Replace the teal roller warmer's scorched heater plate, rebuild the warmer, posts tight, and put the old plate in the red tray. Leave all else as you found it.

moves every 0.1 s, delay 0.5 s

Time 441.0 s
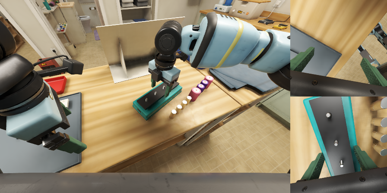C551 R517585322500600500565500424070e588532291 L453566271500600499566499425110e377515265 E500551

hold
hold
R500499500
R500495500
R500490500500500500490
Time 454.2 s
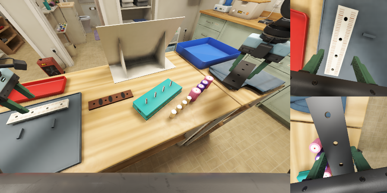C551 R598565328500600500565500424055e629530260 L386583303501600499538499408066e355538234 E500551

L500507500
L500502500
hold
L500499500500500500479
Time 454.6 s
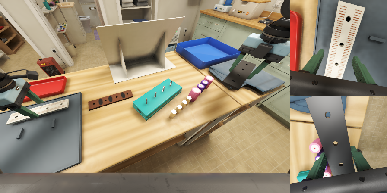C551 R598565328500600500565500424055e629530260 L386593303501600499537499407069e355541233 E500551

hold
hold
hold
L500499500
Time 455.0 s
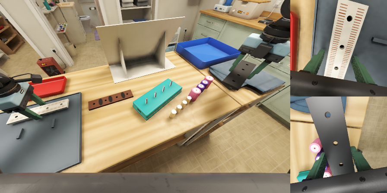C551 R598565328500600500565500424055e629530260 L386596303500600499537499407064e355541233 E500551

L500492500500500500490
L500483500
L499474499
L499470499
L499474499
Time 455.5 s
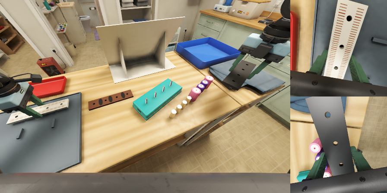C551 R598565328500600500565500424055e629530260 L386595303500600499537499407049e355541233 E500551

L500481500
L500489500
hold
hold
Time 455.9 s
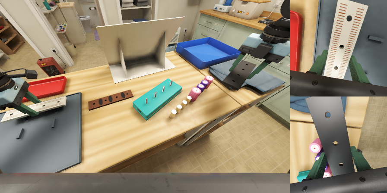C551 R598565328500600500565500424055e629530260 L386589303500600499537499407049e355540233 E500551

hold
L510491501500499500500
L521483501500498500500
L535487502501497500500e506489516
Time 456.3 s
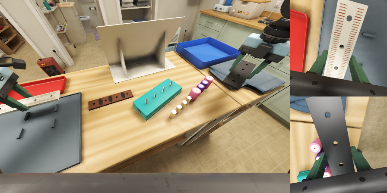C551 R598565328500600500565500424055e629530260 L386581303501600499537499407049e355538234 E500551

L545497502500497500500e508488522
L550500503500497500500e511487527
L551500503500497500500
L551500503500496500500
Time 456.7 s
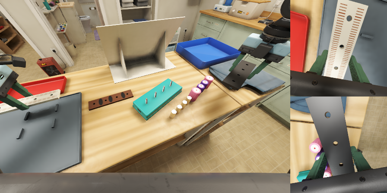C551 R598565328500600500565500424055e630530260 L389578303501600499538499408049e356538235 E500551

L551500503500496500500
L552501503500497499500e522487534
L552500503500497499500e525486534
L552499503500497499500e527487533
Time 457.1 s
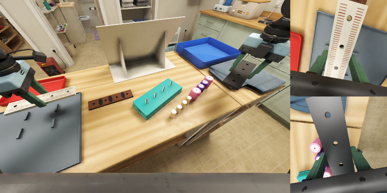C551 R598565328500600500565500424055e629530260 L408576304500600499542499409049e359533244 E500551

L551500502500497500500e530489533
L551500503500497500500e533489532
L551499504500497499500
L551499503500497500500
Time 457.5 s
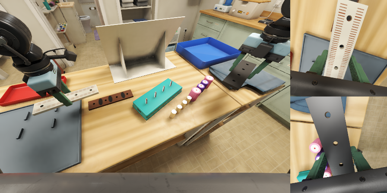C551 R598565328500600500565500424055e629530260 L430577305500600499547499412049e367528258 E500551

L552498503501496500500
L552499503501496499500
L552500503500497499500e545492521
L552500502500497500500
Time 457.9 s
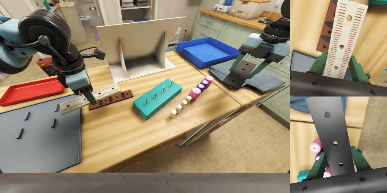C551 R598565328500600500565500424055e629530260 L452576306500600499551499414049e381523273 E500551

L552499502500497500500
L552500502500497500500
L551500502500497499500
L550499502501496499500
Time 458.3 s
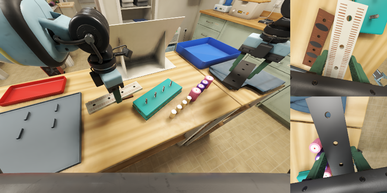C551 R598565328500600500565500424055e629530260 L474576307500600499556499417049e398520284 E500551

L549499503501496500500
L549499503500497500500e549499500
L546499502500497499500
L536499502
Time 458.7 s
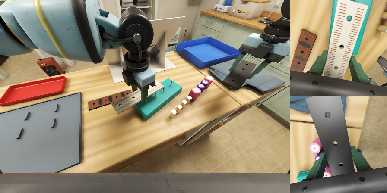C551 R598565328500600500565500424055e629530260 L497576308500600499560499420049e420518291 E500551

L524500502501499500500
L512500502501499500500
hold
hold
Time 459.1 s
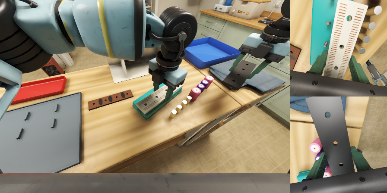C551 R598565328500600500565500424055e629530260 L520576309500600499565499424049e446518293 E500551

hold
hold
L495500506
L489500512
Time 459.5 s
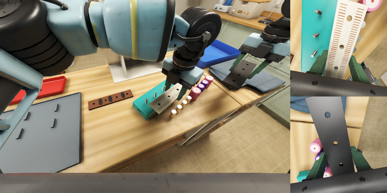C551 R598565328500600500565500424055e629530260 L527576309500600500566500425049e453519292 E500551

L483501519
L480502523
L480503522
L483504518
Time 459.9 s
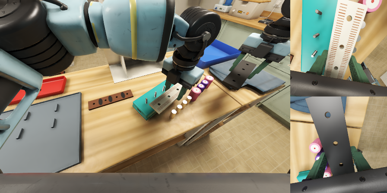C551 R598565328500600500565500424055e629530260 L527576309500600500565500424049e452519292 E500551

L490507511
L496509504
L500506500
hold
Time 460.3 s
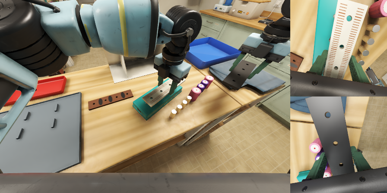C551 R598565328500600500565500424055e629530260 L519577319500600500566499424049e446520293 E500551

hold
hold
L500501500
L501503499
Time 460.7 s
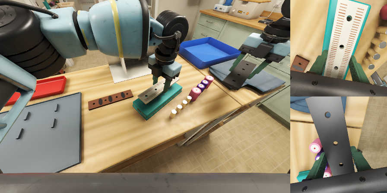C551 R598565328500600500565500424055e629530260 L516580322500600500566499425049e445522294 E500551

L501505499
L501506499
L500506500
L500506500
L500505500
L500505500
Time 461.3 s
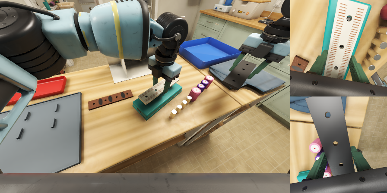C551 R598565328500600500565500424055e629530260 L516581322500600500566500425049e445523294 E500551

L499505500
L499506500
L500506500
L500506500
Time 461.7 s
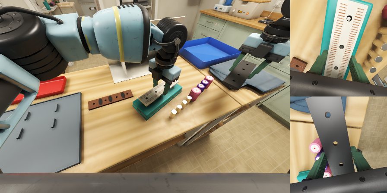C551 R598565328500600500565500424055e629530260 L517584321500600500566500425049e445524295 E500551

L500505499
L500505499
L500505500
L501505500
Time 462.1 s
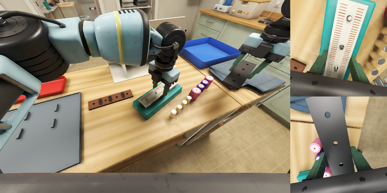C551 R598565328500600500565500424055e629530260 L516586322500600500566500425049e445526295 E500551

L501503500
L501503500500500500500
hold
hold
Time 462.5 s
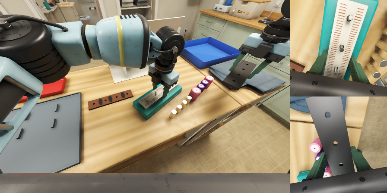C551 R598565328500600500565500424055e629530260 L516588321500600500566500424049e445527295 E500551

L500500500
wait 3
L500500500500500500517
hold
hold
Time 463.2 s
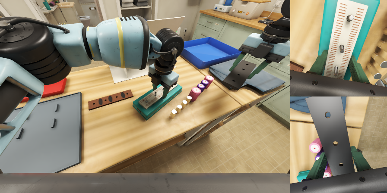C551 R598565328500600500565500424055e629530260 L516589321500600499566499424049e445527295 E500551

hold
L500498500
L501492501
L500483500
L498472498
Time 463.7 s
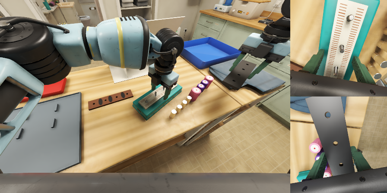C551 R598565328500600500565500424055e629530260 L516589321500600499566499424066e445527295 E500551

R497500499 L492469493
R490500498 L480475483
R479502495 L468484474
R466505491 L461490469
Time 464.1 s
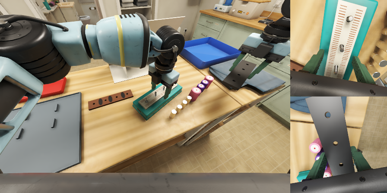C551 R598565328500600500565500424055e629530260 L517587322501600499566499424066e445526295 E500551

R456507487 L460492467
R452506486e490498512 L459493467
R451506486e487494514 L459492467
R451507487 L458493467
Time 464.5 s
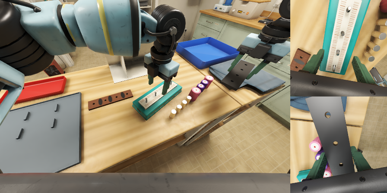C551 R595565327500600500565500424055e629530260 L511576317500600500565499424066e439520294 E500551

R452507487 L457494466e456493481
R452507488 L457495467
R452505487 L458494467
R453505487e475496520 L459494467
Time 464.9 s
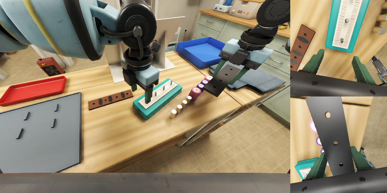C551 R574569322501600500565500424055e625529266 L491572301501600500565500424066e415515290 E500551

R453505487e474495519 L460493467
R454505487e471494519 L462493467
R458505488 L467495470
R468504491 L476497478
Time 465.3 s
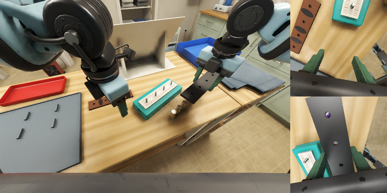C551 R553572316501600500565500424055e616528274 L473569287501600500565499424066e396514281 E500551

R480503494 L486498487
R492501497 L494499494
hold
hold
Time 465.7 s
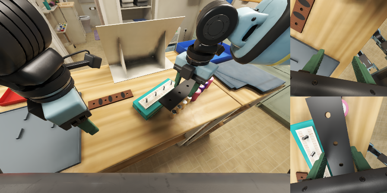C551 R536574312501600500565500424055e608526280 L459566275501600500566500424066e384514272 E500551

hold
R495501507
R489502513
R484503519
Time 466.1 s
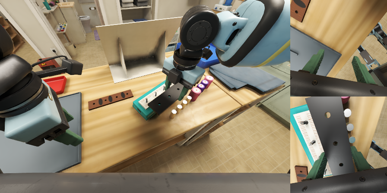C551 R528575309500600500565500424055e601526284 L453566270501600500566499424066e377516265 E500551

R481504522
R481506522
R483507519
R490507512
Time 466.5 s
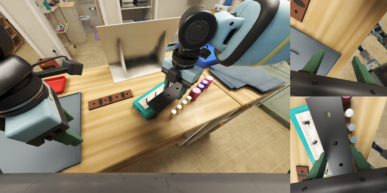C551 R527575311500600500565500424055e600526285 L453566271500600499565499424066e377516266 E500551

R496508504e496499501
Re500500500
R500501500
hold
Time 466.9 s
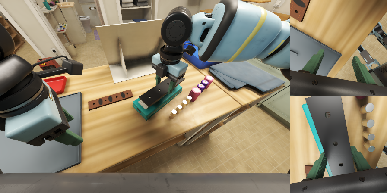C551 R519578321500600500565500424055e589528290 L453566271500600499566499424066e377516266 E500551

R500500500
hold
R499502499
R499504500
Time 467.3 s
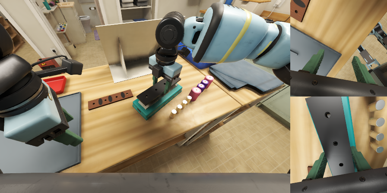C551 R517579322500600500565500424055e587528291 L453565270500600499565499424066e377515266 E500551

R499506500
R500505500
R500505499
R500505500
R500505500
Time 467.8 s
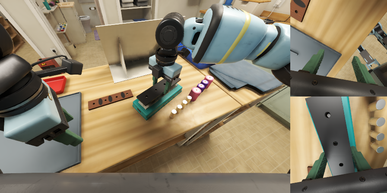C551 R517580322500600500565500424055e588529291 L453565270500600499566499424066e377515265 E500551

R500505500
R500505500
R500505500
R500506500
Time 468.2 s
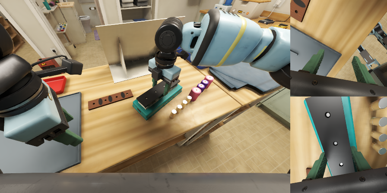C551 R517583322500600500565500424055e588530291 L453565270500600499566499424066e377515265 E500551

R500505500
hold
R500501500
hold
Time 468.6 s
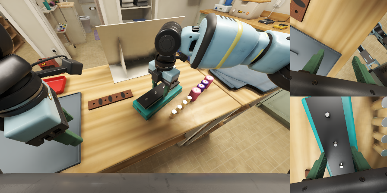C551 R517585322500600500565500424055e588532291 L453565270500600499566499424066e377516265 E500551

hold
R500500500
hold
hold
hold
R500500500500500500517
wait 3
R500499500
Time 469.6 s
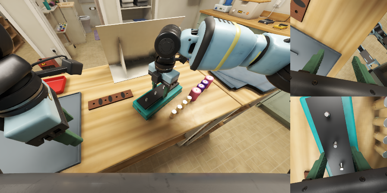C551 R517586322500600500565500424055e588533291 L453565270500600499566499424066e377516265 E500551

R500493500
R499484500500501500496
R500473500
R500467499500500500480
R501471498
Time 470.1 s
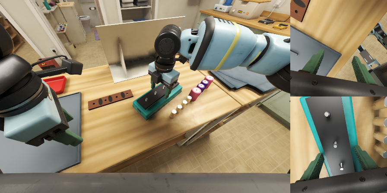C551 R517586322500600500565500424072e588533291 L453565270500600499566499424066e377515265 E500551

R502481495500500500484
R506489487e509491495
R511494476e517492492
R518498464e525495489
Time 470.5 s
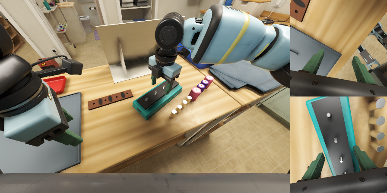C551 R517578322500600500564500423061e587530291 L453565270500600499566499424066e377515265 E500551

R522502457
R521511459500499500500
R516522466
R510527479
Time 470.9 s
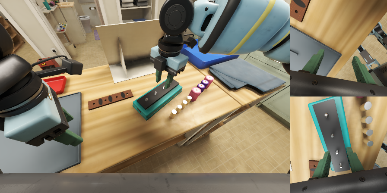C551 R519570318500600501564500423038e589525289 L453566270501600499566499424066e377516265 E500551

R505525489
R501516495
hold
hold
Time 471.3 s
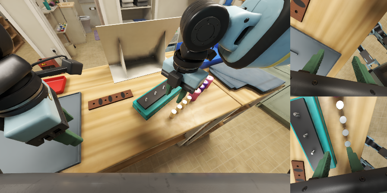C551 R527573301500600502565501424038e601525284 L453565270501600499566499424066e377516266 E500551

hold
R500510501500500500495
R500520501e500506501
R500524501
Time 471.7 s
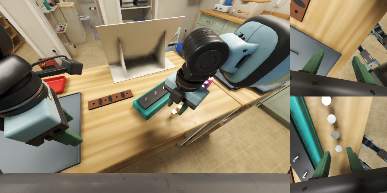C551 R529582297500600501565501424038e605530283 L453565270500600499566499424066e377516265 E500551

R500522500
R500520500
R501516500500500500482
R501509500
R500503500
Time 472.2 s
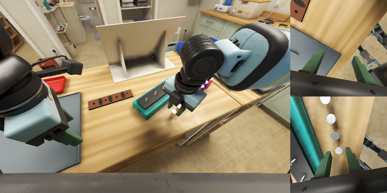C551 R529586297500600501565500424033e605532283 L453565270500600499566499424066e377516265 E500551

hold
R500501500500500500494
R500494500
R500484500500499500500
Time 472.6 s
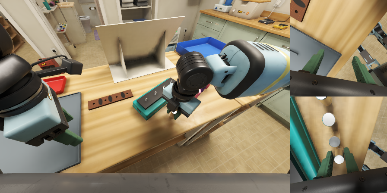C551 R529594297500600501565501424019e605536284 L453565270500600499566499424066e377515265 E500551

R499470501500495500500
R498461502500490500500
R496460503500479500500e494478499
R493464503499468499500
R491469504500462499500
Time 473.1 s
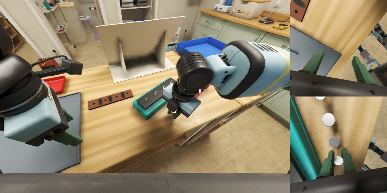C551 R529592297500600501565501424019e605536284 L453565270500600499566499424066e377515265 E500551

R488475505500460500500
R483482507500459500500
R478489509500459500500e477498510
R472495511500459500500e473499511
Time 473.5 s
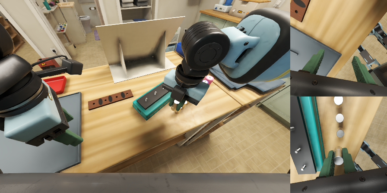C551 R528577298500600501581501441019e604529283 L453566271500600499566499424066e377516266 E500551

R469497513500459500500e469503512
R468499513500460500500e469505511
R469500513500461501500e469503509
R475499511500467501500
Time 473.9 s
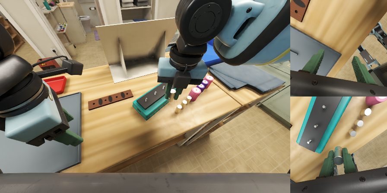C551 R520567301500600501600500504019e595525287 L453566270500600499566499424066e377516266 E500551

R482499508501475500500
R490500504501486500500
hold
hold
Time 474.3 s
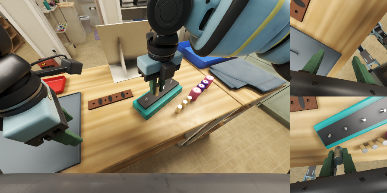C551 R508566306500600500584500554019e584526291 L453565270500600499566499424066e377515265 E500551

hold
hold
R500505500
R500511500
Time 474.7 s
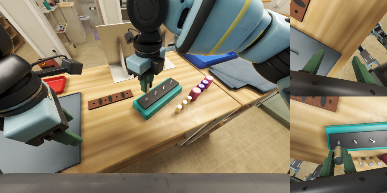C551 R501566309500600500564500577019e576527293 L453565270500600499566499424066e377515265 E500551

R500517500
R501518500
R501516500
R500510500
R500505499
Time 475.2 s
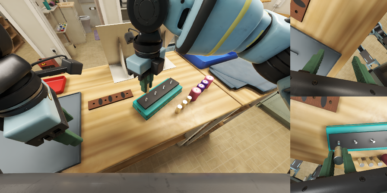C551 R501567309500600500564500577019e576528293 L453565270500600499566499424066e377515265 E500551

hold
R500500500
hold
hold
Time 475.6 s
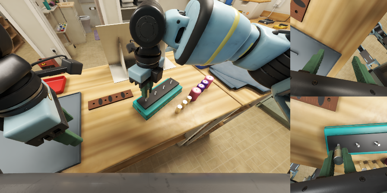C551 R501574309500600500564500577019e576532294 L453565270500600499566499424066e377515265 E500551

R500502500
R499505501
R499507501
R500506500
R500506500
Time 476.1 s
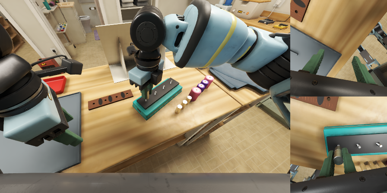C551 R501575309500600500564500577019e577532294 L453565270500600499566499424066e377515265 E500551

R500506500
R499505500
hold
hold
